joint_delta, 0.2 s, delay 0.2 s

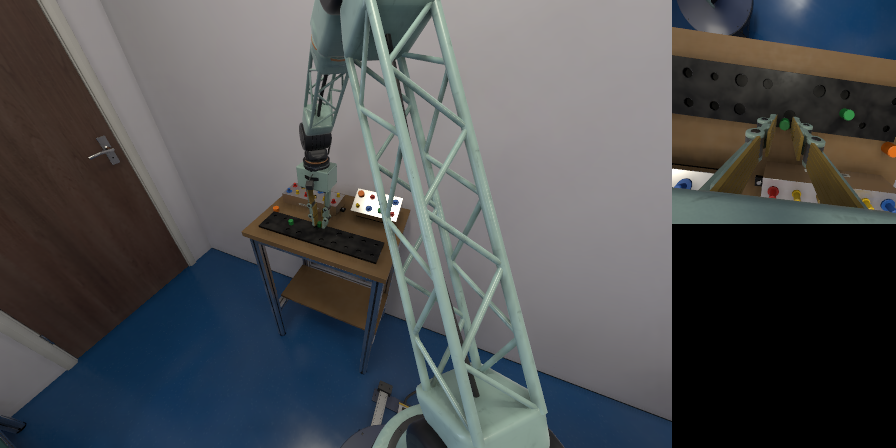R joints 2 38 103 0 39 43, 796 -35 921, 0 0 -100, 71 71 0, 30. Torso joints 82. Base. Head -21 39. Camera 60 179 1523, 72 -28 -63, -36 -93 0

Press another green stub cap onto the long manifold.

R502500501504498495487 B500500500 E500500
